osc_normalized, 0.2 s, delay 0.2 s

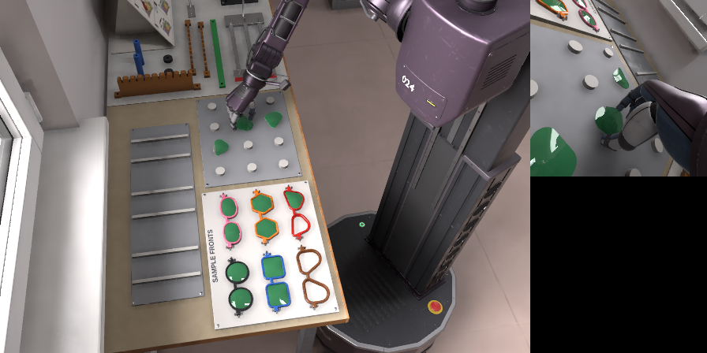R 275 -403 16, 2 0 -100, 99 14 2, 27, tips 13 11 105, 12 66 106, 6 37 60, -8 34 53, -18 34 47. Base. Camera 761 428 1119, -32 -48 -82, -83 55 1

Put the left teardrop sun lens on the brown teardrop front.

[0.012, 0.022, 0.047, 0.000, 0.000, 0.000, 0.68, 0.000, 0.000, 0.000, 0.000, 0.000, 0.000, 0.000, 0.000, 0.000, 0.000, 0.000, -0.008, 0.000, 0.000, 0.000, 0.000, 0.000, 0.000]
